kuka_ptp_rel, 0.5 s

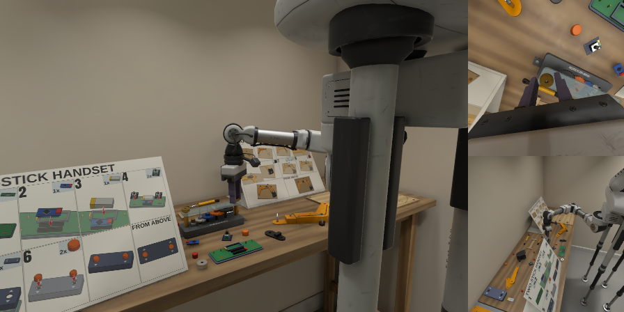R joints 53 90 -82 116 -87 97 -155, 679 36 86, 0 0 -100, -62 79 0, 33. Torso joints 619. Base. Camera -88 438 379, 87 -46 -17, -47 -88 -3

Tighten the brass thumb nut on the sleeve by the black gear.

PTP_REL {A1 0.00, A2 0.01, A3 -0.01, A4 -0.01, A5 -0.01, A6 0.01, A7 -0.16}
GRIP(0.0)
